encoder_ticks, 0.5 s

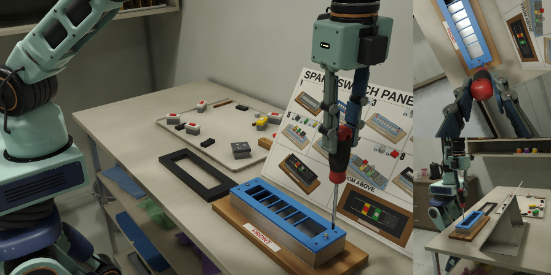R joints 55 48 1 44 -1 88 -136, 403 -523 268, 0 0 -100, 99 -15 0, 31. Torso joints 379. Base. Camera -73 -866 545, 49 76 -44, 82 -56 -6
2672,2597,2058,2548,2041,3048,502,31,379,0,0,2048

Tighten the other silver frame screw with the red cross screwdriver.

2679,2577,2058,2586,2041,3029,496,22,379,0,0,2048
